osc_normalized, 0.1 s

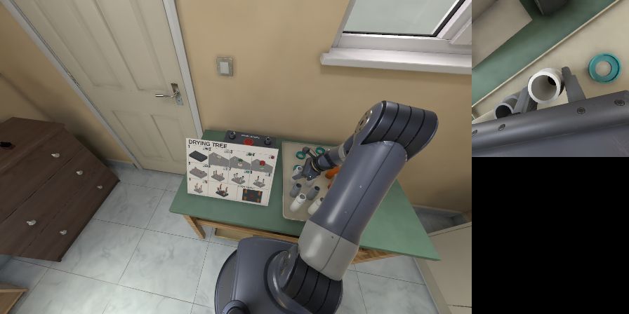R 510 -68 84, 15 42 -90, 94 -34 0, 37. Base. Head 10 51. Camera 17 166 769, 63 11 -77, 17 -99 0

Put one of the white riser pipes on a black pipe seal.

[0.006, 0.002, 0.076, 0.000, 0.000, 0.000, 0.51, 0.000, 0.000, 0.000, 0.000, 0.000]
